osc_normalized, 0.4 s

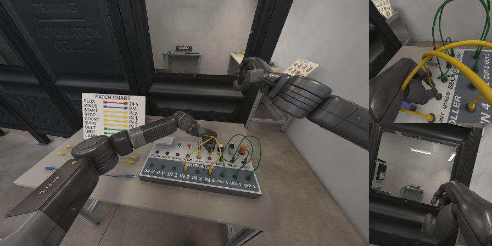R 556 -185 1242, 75 35 -56, 65 -23 72, 12, tips 17 27 106, 17 66 108, 7 43 74, -10 41 66, -22 39 60. L 503 -132 918, -25 -22 -94, -53 85 -6, 0, tips 15 -37 125, 16 -53 126, 6 -45 62, -10 -43 56, -22 -42 51. Base. Head 0 34. Camera 106 -2 1385, 79 0 -61, 0 -100 0

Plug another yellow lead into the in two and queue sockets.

[0.001, 0.003, 0.002, 0.000, 0.000, 0.000, 0.74, 0.000, 0.000, 0.000, 0.000, 0.000, 0.000, 0.000, 0.000, 0.000, 0.000, 0.000, 0.000, 0.000, 0.000, 0.000, 0.001, -0.005, -0.032, 0.000, 0.000, 0.000, 1.00, 0.000, 0.000, 0.000, 0.000, 0.000, 0.000, 0.000, 0.000, 0.000, 0.000, 0.000, 0.000, 0.000, 0.000, 0.000, 0.000, 0.000, 0.000, 0.000, 0.000]
